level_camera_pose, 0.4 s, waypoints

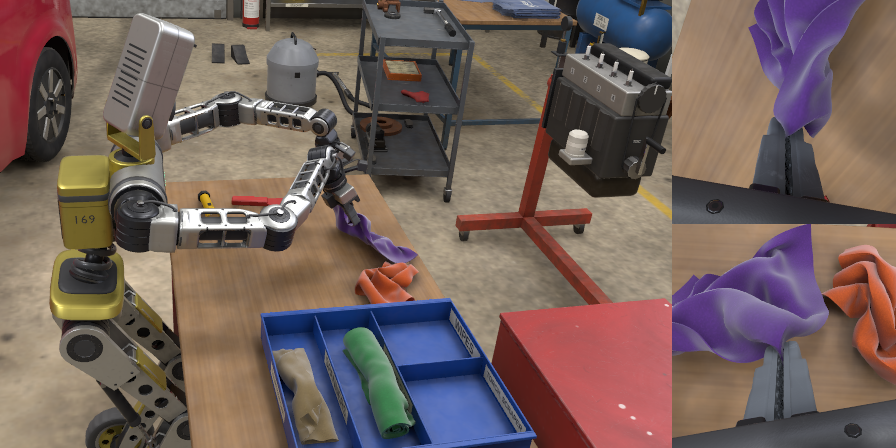R 122 998 1816, 46 87 15, 48 -11 -87, 3. L 77 998 1990, 25 97 6, -83 25 -50, 2. Base. Camera 1130, 4 49 87, 100 -7 0
R530749704546587515548489413003 L519749747525597506417525450002 B500500500

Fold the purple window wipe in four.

R527741701543589512553486416004 L516741746527596506423526441001
